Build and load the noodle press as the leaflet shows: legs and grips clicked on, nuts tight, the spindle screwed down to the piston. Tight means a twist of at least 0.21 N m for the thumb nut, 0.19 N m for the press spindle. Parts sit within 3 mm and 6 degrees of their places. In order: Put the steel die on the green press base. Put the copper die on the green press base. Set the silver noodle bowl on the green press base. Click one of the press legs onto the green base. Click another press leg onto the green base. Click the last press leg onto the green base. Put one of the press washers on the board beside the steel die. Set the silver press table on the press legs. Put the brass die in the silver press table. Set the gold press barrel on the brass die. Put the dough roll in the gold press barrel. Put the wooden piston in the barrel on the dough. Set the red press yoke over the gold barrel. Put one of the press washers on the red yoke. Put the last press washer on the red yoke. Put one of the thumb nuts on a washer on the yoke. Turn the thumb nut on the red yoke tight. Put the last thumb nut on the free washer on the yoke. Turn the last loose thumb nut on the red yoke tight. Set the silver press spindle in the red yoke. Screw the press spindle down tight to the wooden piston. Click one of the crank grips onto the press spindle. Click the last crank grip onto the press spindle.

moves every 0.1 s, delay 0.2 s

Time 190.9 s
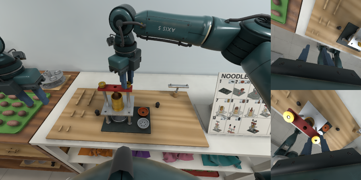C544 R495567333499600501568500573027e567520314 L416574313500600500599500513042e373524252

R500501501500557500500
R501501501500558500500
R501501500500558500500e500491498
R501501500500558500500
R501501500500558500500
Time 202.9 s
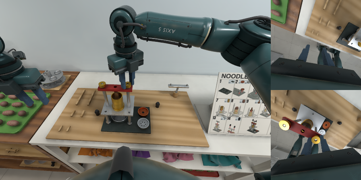C544 R495568333499600501588500547027e567520314 L416574314500600500599500513042e373524252

R500500500500556500500
R500500500500556500490e500492498
R500500500500556500500
R500500500500556500500
R500500500500556500500
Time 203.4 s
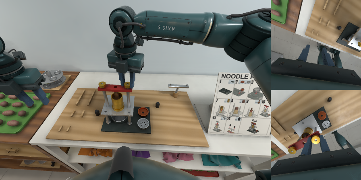C544 R495568333499600501586501448027e567517313 L416574313500600500599500513042e373524252

R500500500500556500500
R500501500500556500500e500490497
R500500500500556500500
R501500500500556500500
R501500500500556500500
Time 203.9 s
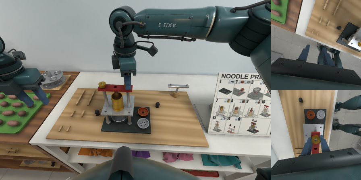C544 R495568333499600501499501400027e567513312 L416574314500600500599500513042e373524252

R500501500500556500500
R500501500500556500500e497488496
R500501500500556500500
R500501499500556500500
R500501500499556500500
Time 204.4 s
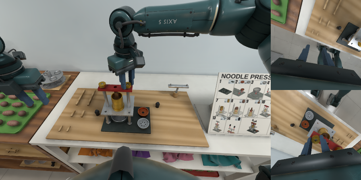C544 R495568333499600501413500450027e567507310 L416574314500600500599500513042e373524253

R500501500499556500500
R500501500500557500500
R500501500500557500500e496486493
R500501500500556500500
R500501500500555500500
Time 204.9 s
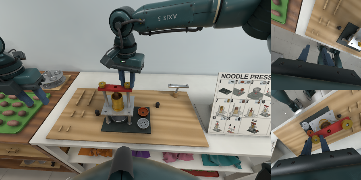C544 R495568333499600501414498551027e565501308 L416574313500600500599500513042e373524252

R500501500500554500500 L500500500
R500501500500545500500
R500501500500530500514
R500501500500506500507
R500500500500482500500
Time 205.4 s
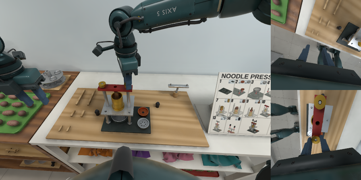C544 R495568333499600501482499598030e563496305 L416574313500600500599500513042e373524252

R500499500500462500500
R500500500500450500500
R500500500500445500500
R500500500500444500500
R500500500500444500500e503510505
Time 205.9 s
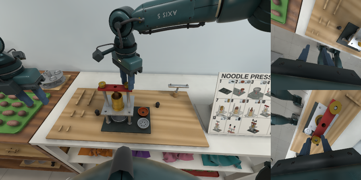C544 R495568332499600501424499564034e565501307 L416574313500600500599500513042e373524252

R500500500500444500500
R500500500500444500500
R500500501500444500500
R500500501500444500500
R500500500500444500500
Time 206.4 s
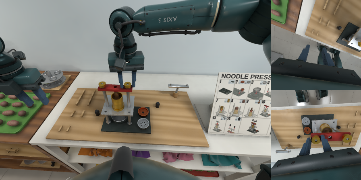C544 R495568333499600501406500466034e566507310 L416574313500600500599500513042e373524252

R500500499500444500500e502507502
R500500499500444500500
R500500500500444500500
R500500500500444500500
R500500501500444500500
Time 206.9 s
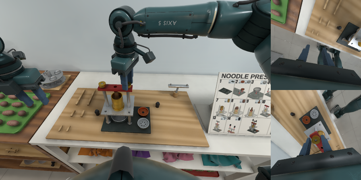C544 R495568332500600501482501402034e567512312 L416574313500600500599500513042e373524252

R499500500500444500500
R500500500500444500500e500505502
R500500500500444500500
R500500500500444500500
R500501500500444500500
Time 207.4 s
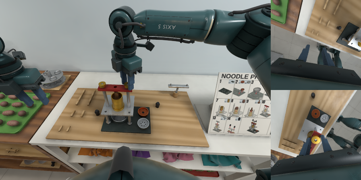C544 R495568333500600501576501435034e568516313 L416574313500600500599500513042e373524252

R500500500500444500500
R500500500500444500500
R500500500500444499500
R500500500500446500500e498503501
R500500500500456500500
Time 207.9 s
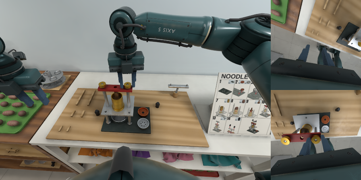C544 R495568332499600501597500522034e568520314 L416574313500600500599500513042e373524252

R500500500500468500500
R500500500500482500500
hold
hold
R500500500500512500486
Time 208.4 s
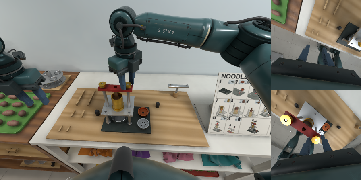C544 R495568333499600501567500574034e568522314 L416574313500600500599500513042e373524252

R500500500500526500500
R500500500500540500500
R500500500500550500500
R500500500500554500500e500492498
R500500500500556500500
